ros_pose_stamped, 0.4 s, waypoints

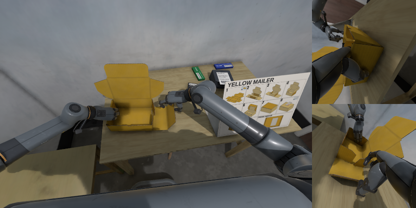R 499 -119 88, 8 14 -99, 39 91 16, 32, tips 19 14 109, 27 80 112, 6 44 75, -13 40 67. L 522 198 30, 57 -10 -82, 17 99 0, 3, tips 16 -35 123, 24 -54 125, 6 -54 124, -13 -52 121. Base. Head -6 54. Camera 121 -7 664, 58 -6 -81, -10 -99 0
right_pose: {position: {x: 0.4988, y: -0.1191, z: 0.0881}, orientation: {x: 0.203, y: 0.976, z: 0.077, w: 0.023}}
right_gripper: {position: 0.0318}
right_thumb: {thumb_x: 0.0188, thumb_y: 0.0139, thumb_z: 0.1093}
right_index: {index_x: 0.0270, index_y: 0.0802, index_z: 0.1116}
right_middle: {middle_x: 0.0056, middle_y: 0.0443, middle_z: 0.0746}
right_ring: {ring_x: -0.0131, ring_y: 0.0404, ring_z: 0.0668}
left_pose: {position: {x: 0.5225, y: 0.1980, z: 0.0298}, orientation: {x: 0.082, y: 0.950, z: -0.025, w: 0.301}}
left_gripper: {position: 0.0030}
left_thumb: {thumb_x: 0.0164, thumb_y: -0.0346, thumb_z: 0.1231}
left_index: {index_x: 0.0241, index_y: -0.0543, index_z: 0.1245}
left_middle: {middle_x: 0.0056, middle_y: -0.0539, middle_z: 0.1241}
left_ring: {ring_x: -0.0130, ring_y: -0.0523, ring_z: 0.1208}
base: {forward: 0.0000, left: 0.0000, turn_left: 0.000}
head: {pan: -0.100, tilt: 0.949}

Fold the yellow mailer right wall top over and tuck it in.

right_pose: {position: {x: 0.4912, y: -0.1071, z: 0.0754}, orientation: {x: 0.109, y: 0.992, z: 0.055, w: 0.009}}
right_gripper: {position: 0.0317}
right_thumb: {thumb_x: 0.0190, thumb_y: 0.0140, thumb_z: 0.1102}
right_index: {index_x: 0.0274, index_y: 0.0804, index_z: 0.1121}
right_middle: {middle_x: 0.0056, middle_y: 0.0443, middle_z: 0.0745}
right_ring: {ring_x: -0.0133, ring_y: 0.0404, ring_z: 0.0668}
left_pose: {position: {x: 0.5222, y: 0.1970, z: 0.0259}, orientation: {x: 0.083, y: 0.950, z: -0.026, w: 0.300}}
left_gripper: {position: 0.0000}
left_thumb: {thumb_x: 0.0224, thumb_y: -0.0702, thumb_z: 0.1059}
left_index: {index_x: 0.0222, index_y: -0.0321, index_z: 0.1137}
left_middle: {middle_x: 0.0056, middle_y: -0.0472, middle_z: 0.1209}
left_ring: {ring_x: -0.0121, ring_y: -0.0447, ring_z: 0.1172}
base: {forward: 0.0000, left: 0.0000, turn_left: -0.001}
